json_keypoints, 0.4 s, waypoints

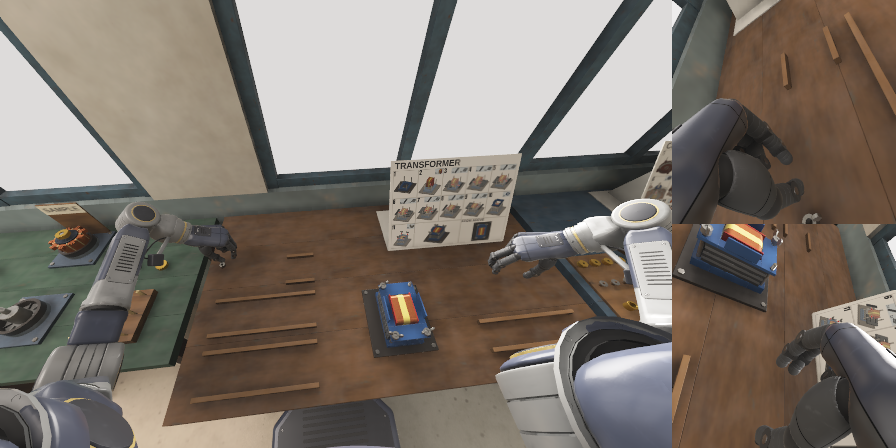R 345 -489 937, 0 0 -100, 36 93 0, 60, tips 15 9 124, 24 84 125, 6 85 125, -10 41 66, -22 39 59. L 512 284 868, 0 -6 -100, -24 97 -5, 7, tips 15 -31 125, 15 -62 126, 6 -44 74, -10 -40 66, -21 -39 60. Base. Camera 110 -9 1455, 65 -7 -76, -10 -99 0
{"right": {"points": [345.8, -489.2, 1057.0, 331.0, -526.7, 937.2, 359.5, -451.9, 936.9], "thumb": [15.2, 9.3, 124.3], "index": [23.6, 84.0, 125.3], "middle": [6.5, 84.7, 125.2], "ring": [-9.9, 40.5, 66.0], "little": [-21.6, 39.3, 59.4]}, "left": {"points": [512.0, 291.0, 987.4, 509.1, 297.5, 866.8, 515.6, 271.3, 868.3], "thumb": [15.4, -31.0, 124.6], "index": [15.4, -62.4, 125.7], "middle": [6.5, -43.6, 74.3], "ring": [-9.7, -40.2, 66.0], "little": [-21.4, -38.8, 59.6]}, "base": [0.0, 0.0, 0.000]}

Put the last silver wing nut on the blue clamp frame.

{"right": {"points": [345.9, -489.2, 1057.1, 331.1, -526.6, 937.2, 359.5, -452.0, 937.0], "thumb": [15.2, 9.2, 124.3], "index": [23.5, 83.8, 125.3], "middle": [6.5, 84.5, 125.2], "ring": [-10.0, 40.7, 65.1], "little": [-21.3, 39.2, 58.9]}, "left": {"points": [534.5, 330.4, 969.7, 532.3, 338.1, 849.2, 540.5, 311.9, 850.5], "thumb": [15.7, -30.3, 124.7], "index": [15.9, -62.4, 125.7], "middle": [6.4, -43.6, 74.3], "ring": [-9.8, -40.1, 65.3], "little": [-20.9, -39.0, 58.9]}}
